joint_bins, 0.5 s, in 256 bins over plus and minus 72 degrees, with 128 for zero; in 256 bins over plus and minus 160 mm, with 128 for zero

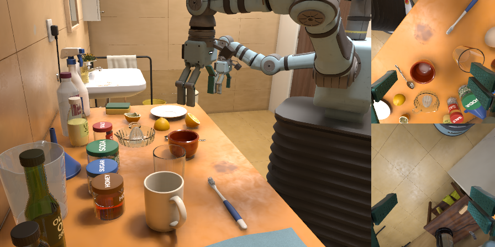R joints 70 0 45 0 -115 0, 553 -212 36, 0 0 -100, 0 100 0, 120. L joints -3 126 94 126 -84 4, 319 456 198, 0 0 -100, 0 100 0, 120. Torso joints 298. Camera -33 1104 419, 48 -80 -37, -85 -52 2

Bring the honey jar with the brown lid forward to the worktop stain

128 128 128 128 129 128 255 128 130 126 130 127 127 255 122
